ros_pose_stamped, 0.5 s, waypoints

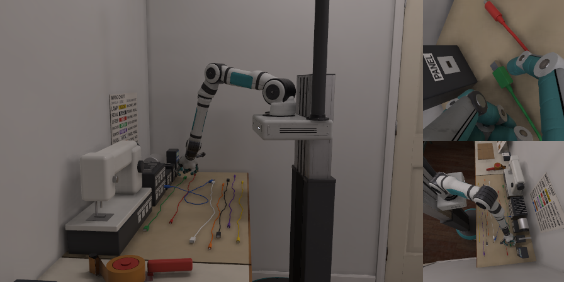R 509 -473 45, 22 -63 -74, 36 76 -54, 42, tips 0 25 113, 36 -12 147, -19 -14 85, -22 31 146, -27 -9 146. Base. Camera 384 1657 561, -1 -99 -15, -100 1 0
pose: {position: {x: 0.5093, y: -0.4734, z: 0.0449}, orientation: {x: 0.138, y: 0.923, z: -0.318, w: 0.166}}
gripper: {position: 0.0423}
thumb: {thumb_x: 0.0000, thumb_y: 0.0253, thumb_z: 0.1126}
index: {index_x: 0.0363, index_y: -0.0116, index_z: 0.1465}
middle: {middle_x: -0.0188, middle_y: -0.0142, middle_z: 0.0846}
ring: {ring_x: -0.0224, ring_y: 0.0314, ring_z: 0.1462}
little: {little_x: -0.0268, little_y: -0.0092, little_z: 0.1465}
base: {forward: 0.0000, left: 0.0000, turn_left: 0.000}

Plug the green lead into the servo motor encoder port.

pose: {position: {x: 0.5088, y: -0.4735, z: 0.0438}, orientation: {x: 0.138, y: 0.923, z: -0.318, w: 0.166}}
gripper: {position: 0.0367}
thumb: {thumb_x: 0.0000, thumb_y: 0.0274, thumb_z: 0.1075}
index: {index_x: 0.0217, index_y: -0.0071, index_z: 0.1410}
middle: {middle_x: -0.0169, middle_y: -0.0142, middle_z: 0.0926}
ring: {ring_x: -0.0146, ring_y: 0.0200, ring_z: 0.1411}
little: {little_x: -0.0266, little_y: -0.0092, little_z: 0.1465}
